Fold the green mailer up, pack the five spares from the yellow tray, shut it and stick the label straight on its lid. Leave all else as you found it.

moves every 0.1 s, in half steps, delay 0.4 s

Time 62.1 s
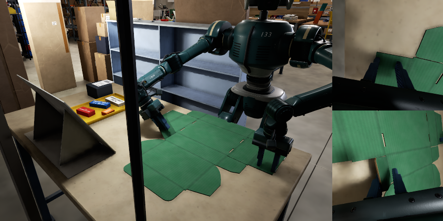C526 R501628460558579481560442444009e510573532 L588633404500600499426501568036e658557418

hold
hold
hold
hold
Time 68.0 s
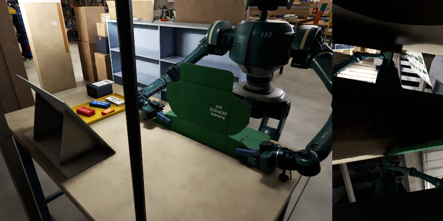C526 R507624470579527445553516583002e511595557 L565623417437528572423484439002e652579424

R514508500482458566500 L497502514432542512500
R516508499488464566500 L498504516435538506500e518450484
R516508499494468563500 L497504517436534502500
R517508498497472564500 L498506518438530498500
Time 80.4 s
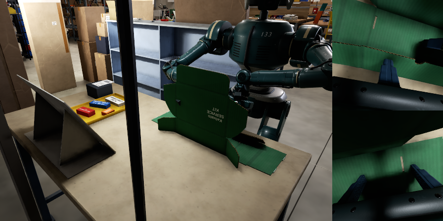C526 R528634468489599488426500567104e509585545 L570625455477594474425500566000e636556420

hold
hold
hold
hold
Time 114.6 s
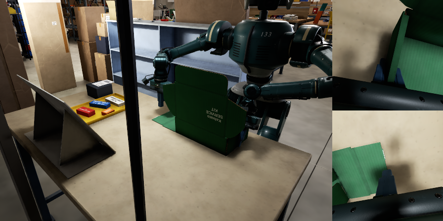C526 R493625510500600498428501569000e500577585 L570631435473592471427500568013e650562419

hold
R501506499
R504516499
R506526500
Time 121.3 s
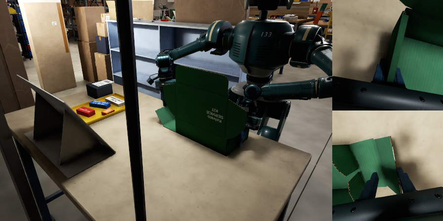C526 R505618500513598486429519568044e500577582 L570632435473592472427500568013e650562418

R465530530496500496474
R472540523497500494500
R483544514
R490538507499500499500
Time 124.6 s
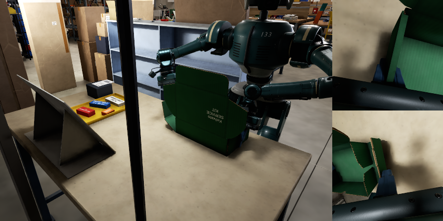C526 R510609495514594470429531564000e500577584 L570632435474592472427500568013e650562418

R500500497500500500514
R502496493500500506500
R507492488501500510529
R513488479502502517500
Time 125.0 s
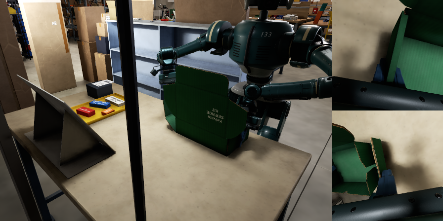C526 R510609495514595471429530564000e500577583 L570632435474592472427500568013e650562418

R519484474503504524525
R521482470502504526500
R519486471501504524522
R518490472501506521500
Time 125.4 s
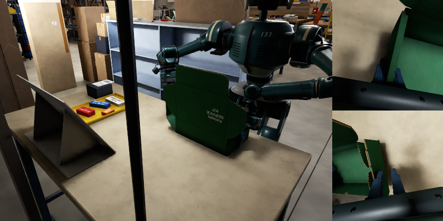C526 R512607493506596471427524564027e500577580 L570632435474592472427500568013e650562418

R519496471501506518520
R519502471501504516500
R522508471501504516519
R524516470501504513500e506498456
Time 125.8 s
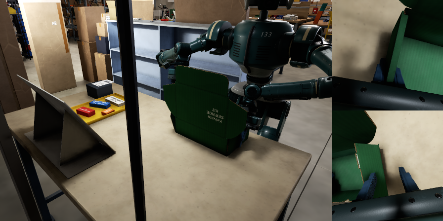C526 R517603487485595472427509568062e499576569 L570632435474592472427500568013e650562418

R525524468500502511500e504492461
R522532468e504496472
R522540471497500503500e508506479
R515550481
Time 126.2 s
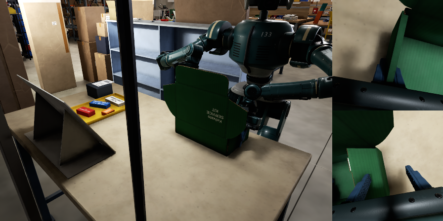C526 R521604481475593473428501570085e501577559 L570632435474592471427500568013e650562418

R507556490
R497556497
R496552501500498500489
R493542504
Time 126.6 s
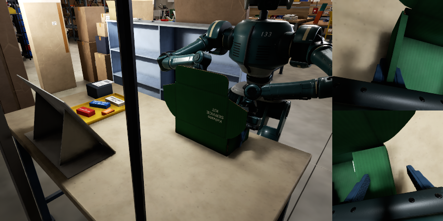C526 R526612476471591471429500570086e502578554 L570631434474592471427500568013e650561419

R493534504501500499474
R493528504
R491524503500500500478
R493520501
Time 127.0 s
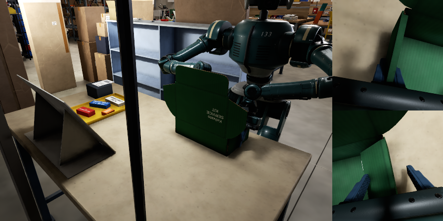C526 R526623476472591470428500569077e503581557 L570631434474592471427500568013e650561419

R494514500501500501480
R496512501
R496512501503502500479
R491514505503502500500
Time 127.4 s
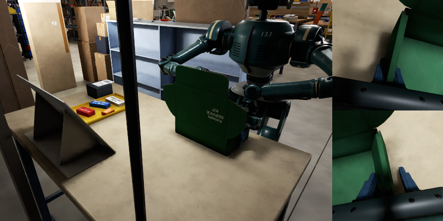C526 R525627477472591470428501569046e503583559 L570631434474592471427500568013e650561419

R487516507503502500475
hold
R491518505
R497518500
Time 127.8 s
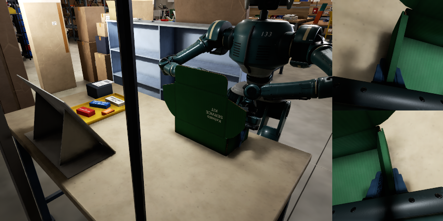C526 R525628477473591469428502569022e504583559 L570631435474592471427500568013e649561419

hold
R499522499
R499526499
R499534499
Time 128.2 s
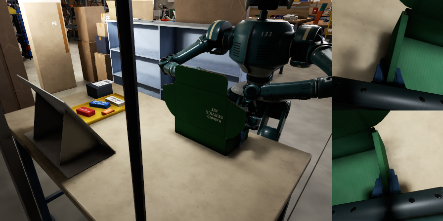C526 R524628478471591471429500570009e503583559 L570631435474592471427500568013e649561419

R499544499501498499514
R499548499501498499504
R496538496
R493522496
hold
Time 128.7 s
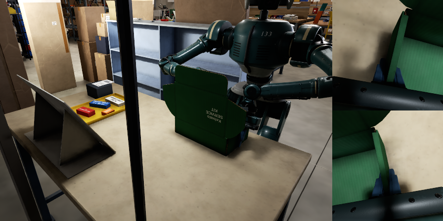C526 R524630478472592471428500570013e504583559 L570631435473592471427500568013e649562419

hold
R492524497
hold
hold
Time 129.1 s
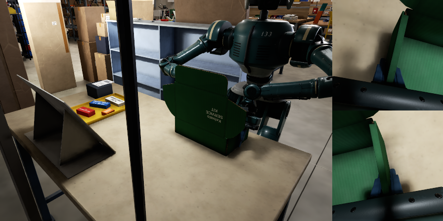C526 R525632478473592471428501569013e504584560 L570631435474592471427500568013e649562419

hold
R492522497
R492520497
R492516497
R490514498500502503493
R490512498500502503493
R490510498501502504494
R493510496497500503495
R493512496497500503495
R493514496
R493518496497500503515
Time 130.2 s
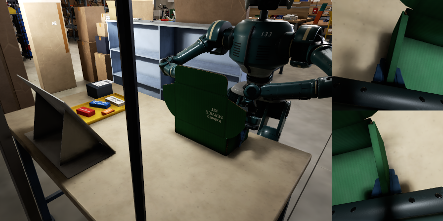C526 R524632478473592472428500570009e504584559 L570631435474592472427500568013e649562419

R493522496497500503504
R493524496
hold
R494524497
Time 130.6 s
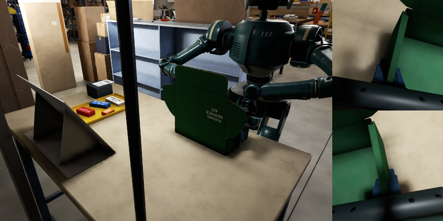C526 R524632478473592472428500570008e504584560 L570631435474592471427500568013e649562419

hold
hold
hold
hold
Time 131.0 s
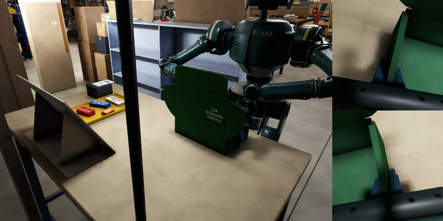C526 R524632478473592471428500570013e504584560 L570631435474592471427500568013e649562419

hold
L500520497
R493520498 L500518497
R493514498 L500512497
R494508497 L500508497
R493504496 L500504497
R494502497497500503497 L500502497497500503497
R494502497 L500502497497500503506
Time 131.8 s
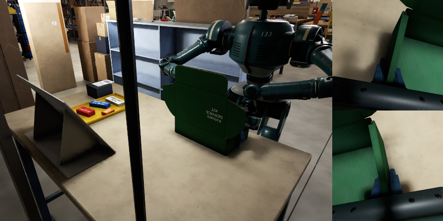C526 R524632478473592472428500570013e504584560 L570631435474592471427500568013e649561419

hold
R496502498 L500502497
hold
hold
